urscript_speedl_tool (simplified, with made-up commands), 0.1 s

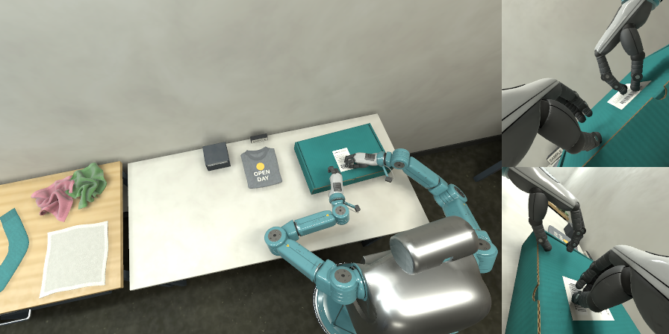R 399 1251 585, -40 91 12, -87 -41 28, 6, tips 16 36 125, 21 57 125, 4 57 125. L 312 1245 530, -3 77 64, 3 64 -77, 29, tips 15 -25 124, 21 -69 125, 4 -69 125. Base. Camera 1344, -5 90 42, 100 5 0

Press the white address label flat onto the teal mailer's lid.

right: speedl(in_tool([0.000, 0.025, -0.053, 0.00, 0.00, 0.00]), a=5)
right: rq_move(175)
right: set_thumb([0.000, -0.080, -0.001])
right: set_index([0.000, 0.052, 0.000])
right: set_middle([0.000, 0.054, 0.000])
left: speedl(in_tool([-0.002, -0.039, -0.046, 0.00, 0.00, 0.00]), a=5)
left: rq_move(87)
left: set_thumb([0.002, 0.081, 0.000])
left: set_index([0.000, -0.056, 0.000])
left: set_middle([0.000, -0.056, 0.000])
set_base([0.000, 0.000, 0.00])
